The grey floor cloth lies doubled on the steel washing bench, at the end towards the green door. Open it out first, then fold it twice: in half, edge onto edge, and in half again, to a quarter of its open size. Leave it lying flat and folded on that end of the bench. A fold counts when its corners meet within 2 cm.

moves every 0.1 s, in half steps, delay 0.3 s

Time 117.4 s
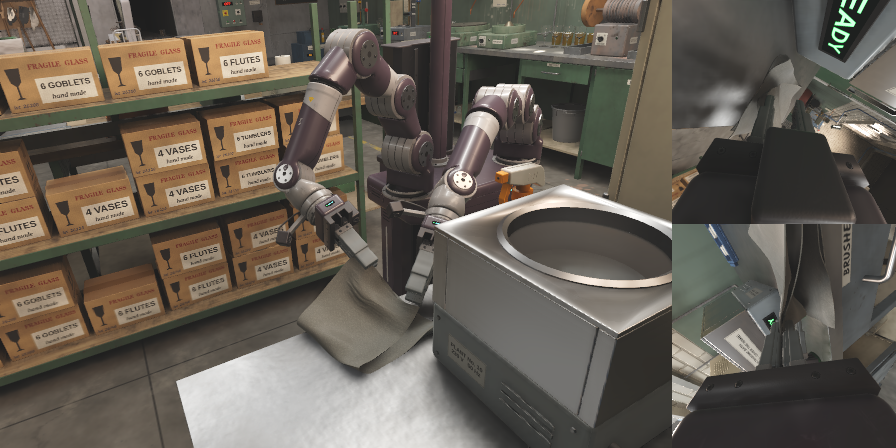C526 R508600419556546431494586551006e507523493 L524609408454546424496413450028e584559508

L486498517503502516500
hold
hold
hold
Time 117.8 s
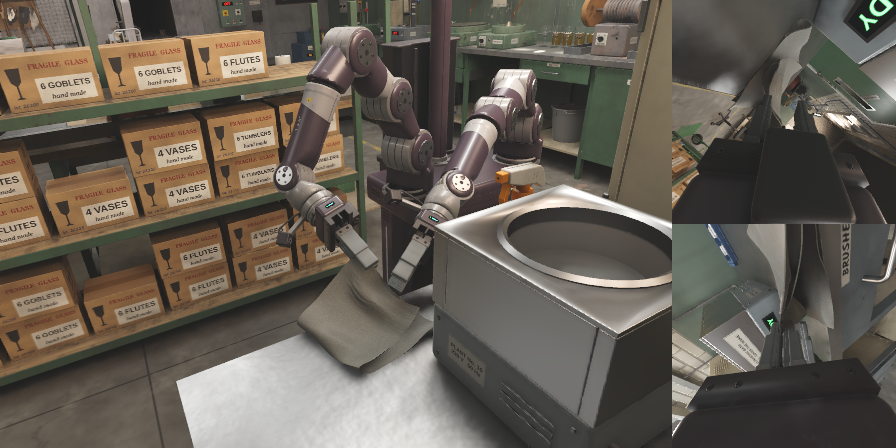C526 R508601419556545431494586551006e505522492 L518608414444537426514416448034e586565513

R503492503503498503500 L505498506501494502500
R504486505508498507500 L509496511504488505500
R504482505511498510500 L513496514507486506500
R504480505511496510500 L513496514509486505500
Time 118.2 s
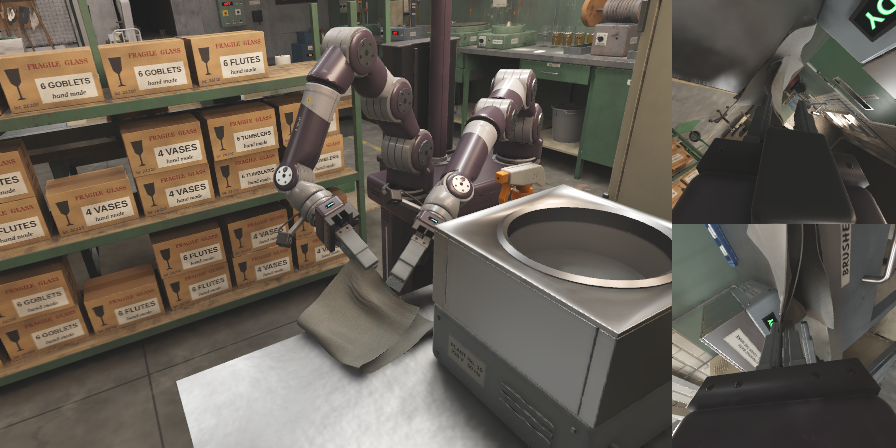C526 R508601419556546431493585552006e505522492 L518608414444536425516416447034e586566514

R502482505510496508500 L512498512509486505500
R502484504510498508500 L509498511507486506500
hold
hold
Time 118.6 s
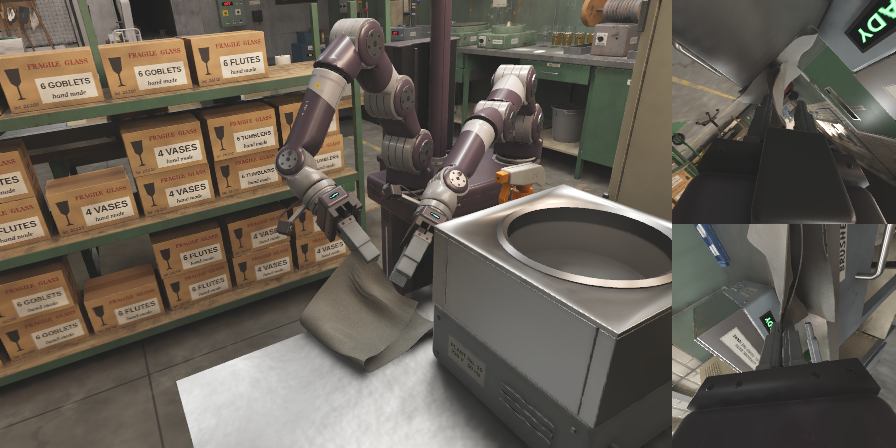C526 R508597419554555436486580558006e509519494 L520607417450538422525420445034e587569518

R502498504500498500500
hold
hold
hold
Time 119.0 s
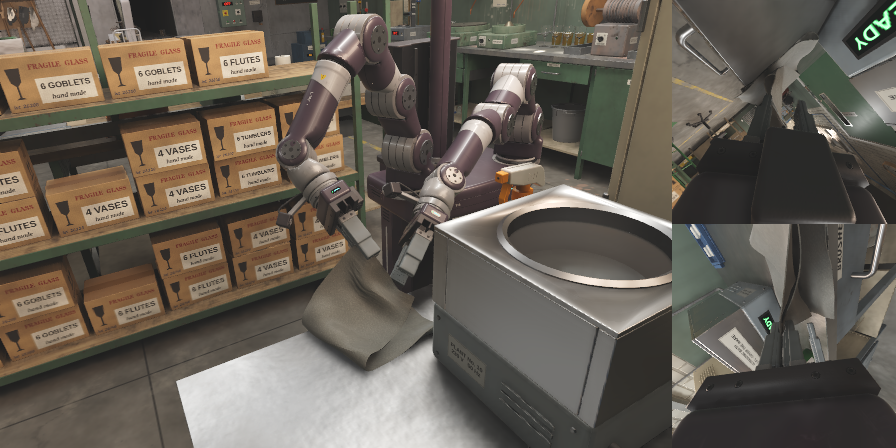C526 R508596419553559439484578561006e511517495 L521608418454539421529422445034e587570520

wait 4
L502506504496492500497
L502514504489484500496e487526510
Re498500501 L500514500485482500500e479520507
L495514498481480502500
R502498504 L494510496486484502500e478528499
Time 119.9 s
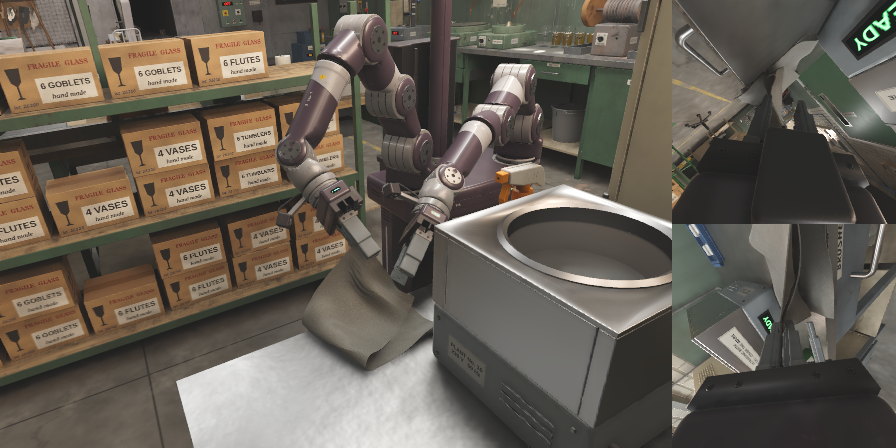C526 R509596420553559439483578561006e511517495 L521609418455538419530421446033e587573520

L497502493e485506491
L498504490e490504487
L499504487e492504486
Re501508502 L497502488e492502486
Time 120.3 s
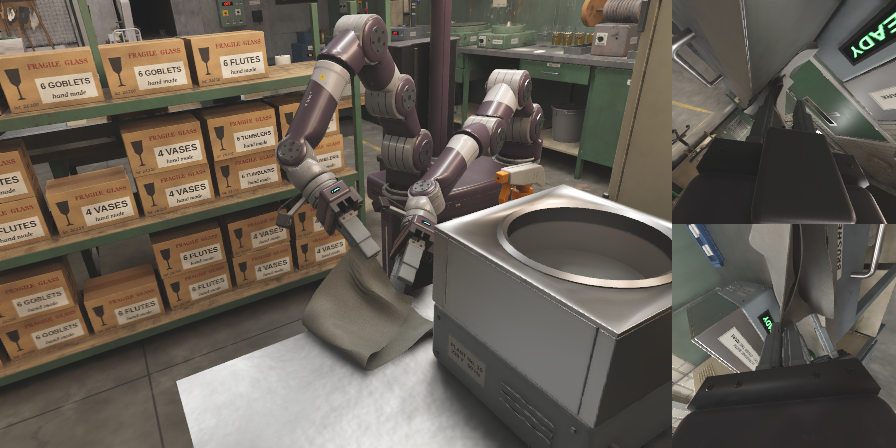C526 R508596420553559439483578561006e511517495 L520611417466529410537416460030e582578521

L497502488e492502486
L499500492e493502490
Le496500495
hold
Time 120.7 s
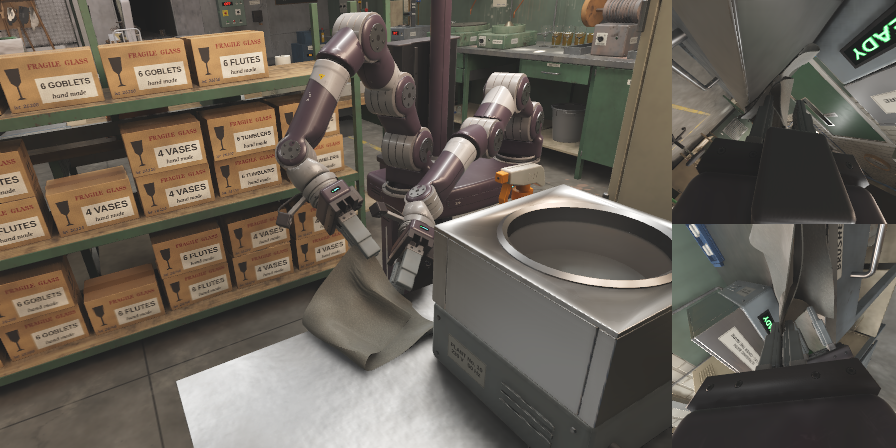C526 R508596420553559439483578561006e511517495 L519612414467528410537416460030e581578519

hold
L502498504
L501498506
L504494514
L507492521500500500503e506482513
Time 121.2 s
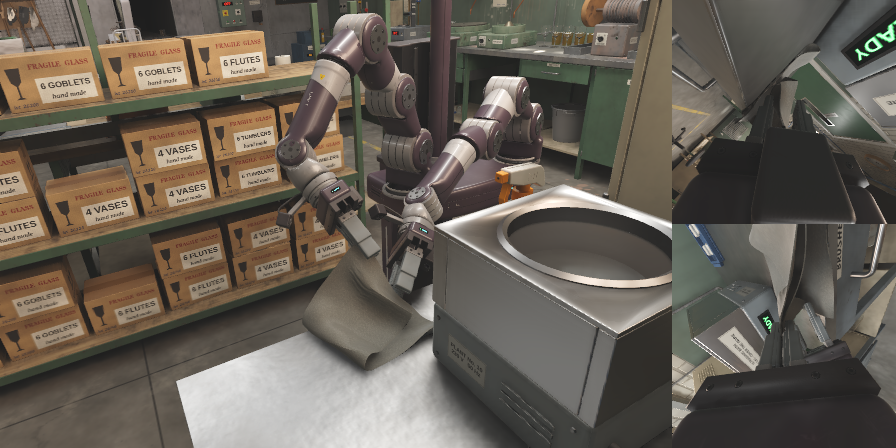C526 R509596420553559439483578561006e511517495 L519613412467528410537416460030e580578517

Re500504500 L505488526501500502500e505478515
L503488525503500507503e504480514
L497492519508500518500e503484507
L492488512512500527503e503486501
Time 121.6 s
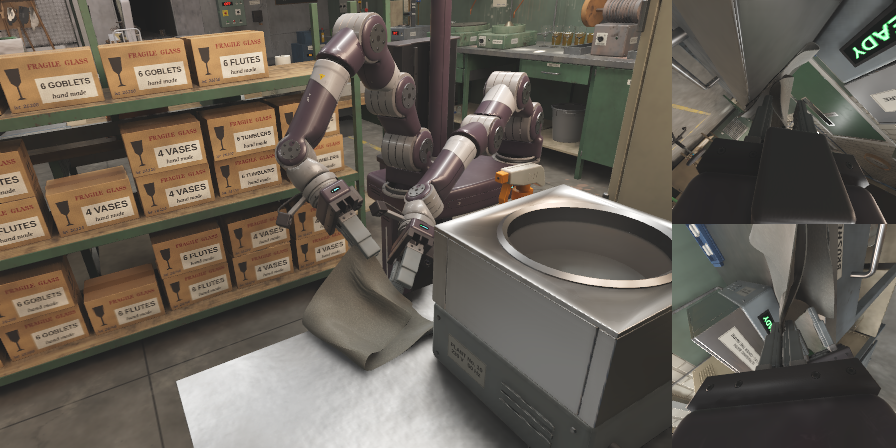C526 R508596420553559439483578560006e511517495 L519612415467528410537416460033e581577519

L490494511515500528500e502494499
L489494509513502525500e502496499
L494494505508502514500e501498497
Le499500498
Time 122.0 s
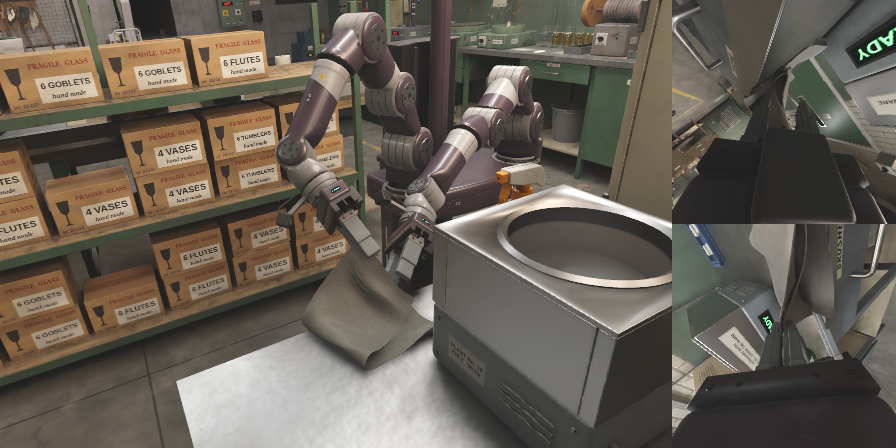C526 R508596420553559439483578561006e511517495 L518610419462529412549426455038e582573521

hold
hold
L505502496
L505506487
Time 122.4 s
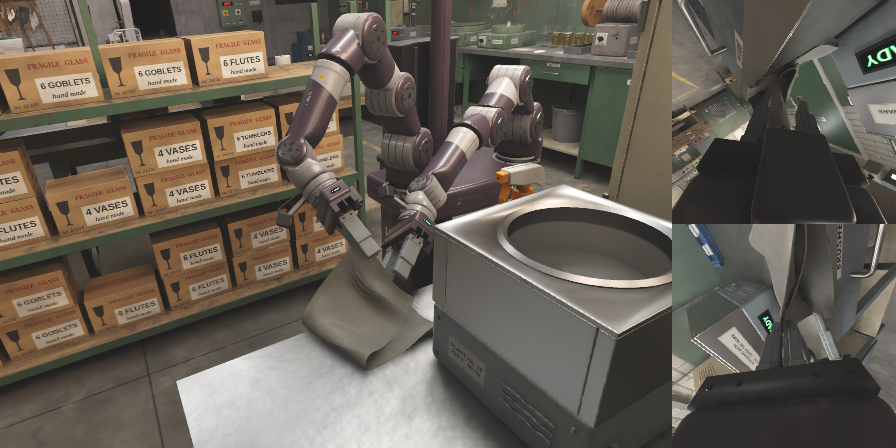C526 R509596420553559439483578561006e511517495 L517609419459530414555433451038e583572521

L501506482e492506482
Re501506502 L496506482e489504481
L494506483e488508483
L496506486
L497496493
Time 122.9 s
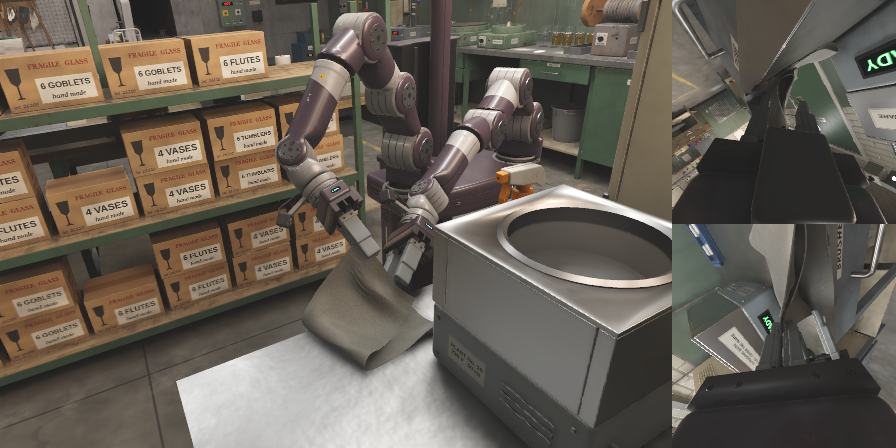C526 R509596420553559439483578561006e511516495 L517611417459530414555432450038e582573519

hold
hold
L502498504498500501495
hold
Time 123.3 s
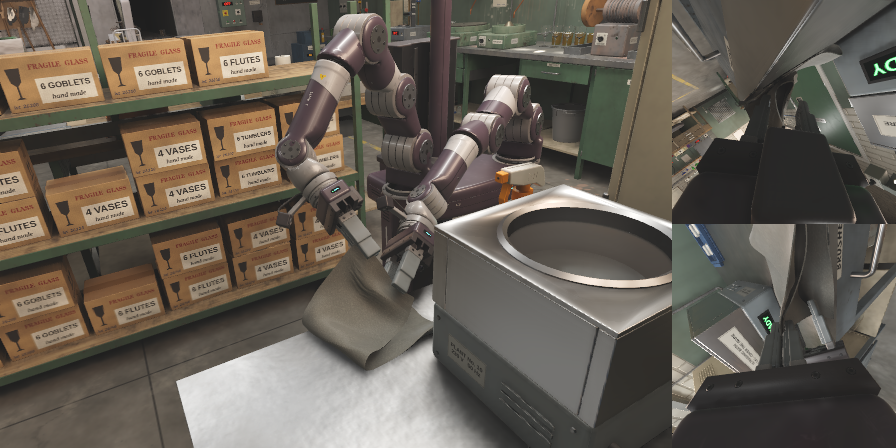C526 R509596420553559439483578561006e511517495 L515612413459530414555433451038e580575516

L503498501500500500495
hold
L501498502500500500495
L502496504
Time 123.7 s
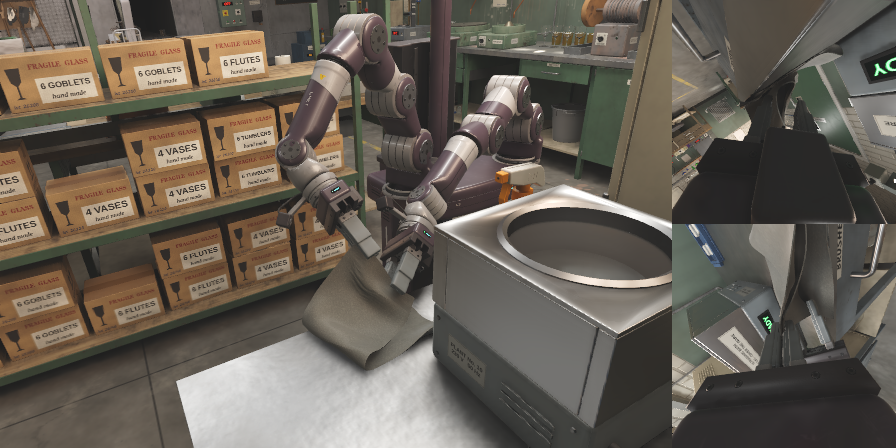C526 R509596420553559439483578561006e511517495 L515612413459529414555432451033e580576516

L502496504500500500495
hold
L501498502500500500495
hold
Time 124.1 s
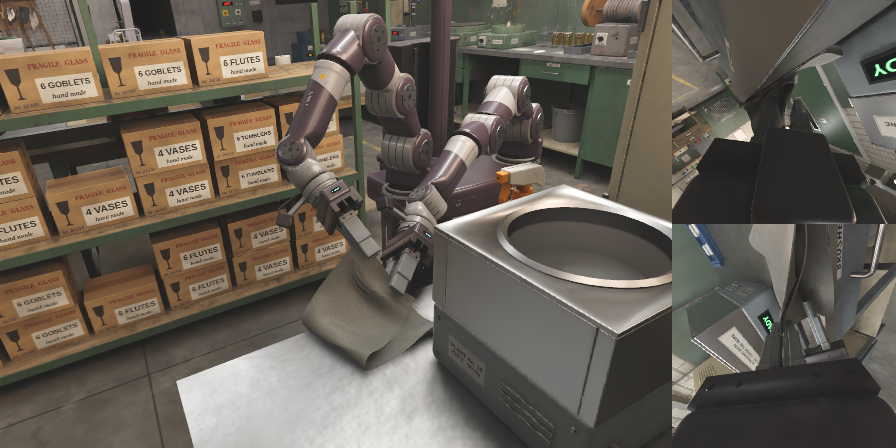C526 R508596420553559439483578561006e511517495 L515612413459530414555432451023e580575516

L502498504498500501496
hold
L501496502500500500497
hold
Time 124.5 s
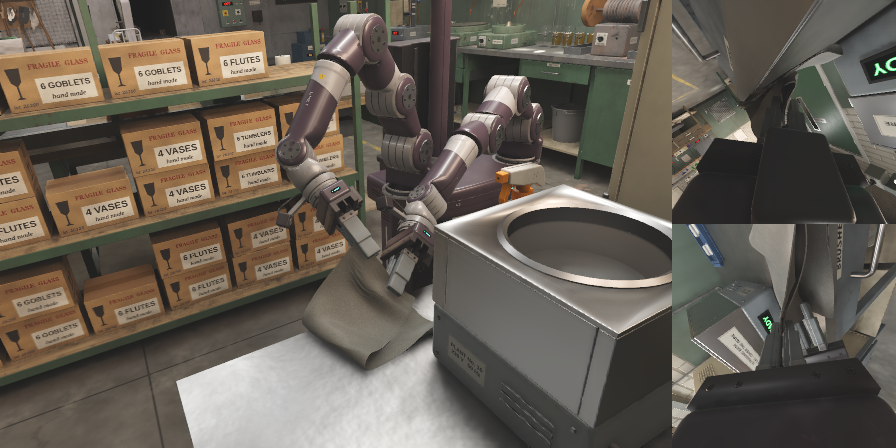C526 R508596420553559439483578561006e511517495 L515612413459530414555432451013e580575516

hold
L503498503
hold
hold
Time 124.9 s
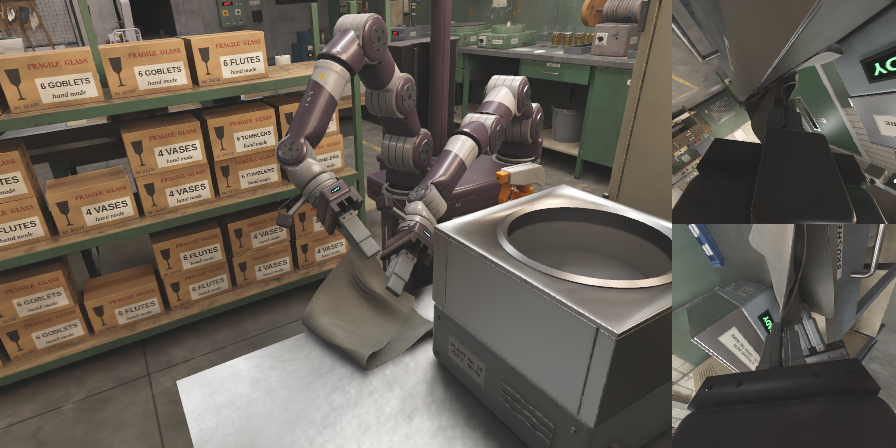C526 R508596420553559439483578561006e511517495 L515612413459530414555432451006e580575516

hold
R503500503497502497500 L504490498494506492500
R508500503495502494500 L507484492490512483500
R511502504493502490500 L509482487490516478500
R511502504491502489500 L509482487489516474500
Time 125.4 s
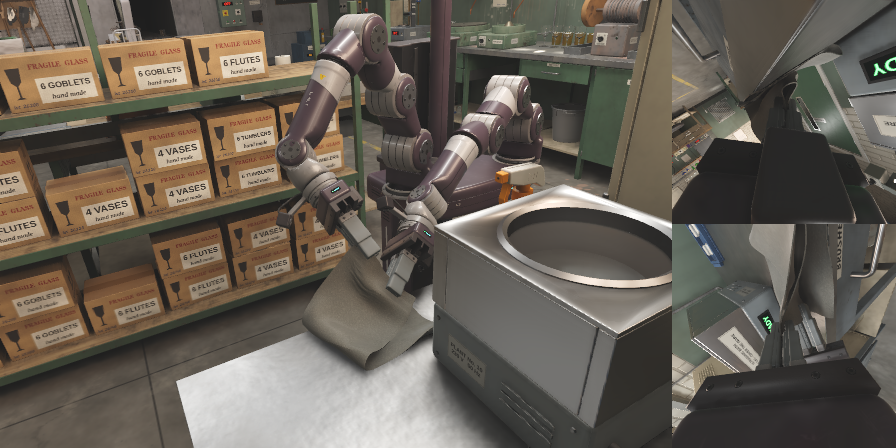C526 R509596420553559439483578561006e511517495 L515612413459530414555432451006e580575516

R512504501488502488500 L511484486487516475500
R513504501487504486500 L511486484487518475500
R516504502486504484500 L512488484489518474500
R513506501486504482500 L512488484489516474500
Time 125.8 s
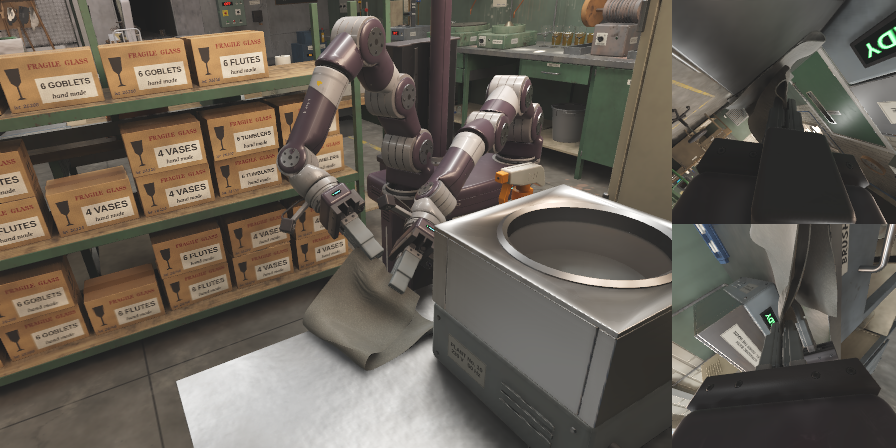C526 R510597420556552435490582557006e510518495 L517609410455530416538421452006e582573514

R513506501484502483500 L511490486488514473500
R513506501485502485500 L511490484490514472500
R514506502485502485500 L511492486490514472500
R514506502485502485500 L511492486490514472500
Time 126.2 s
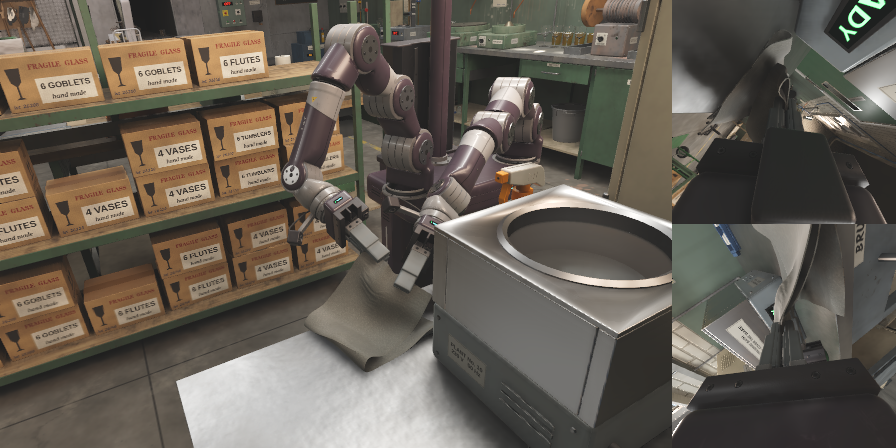C526 R513598420560538429501588548006e506522492 L519606406450532419515412456006e585573510

R512504501485502485500 L509494487490512474500
R509504500488502488500 L508494490492510477500
R507502501492502493500 L506496495493506485500
hold
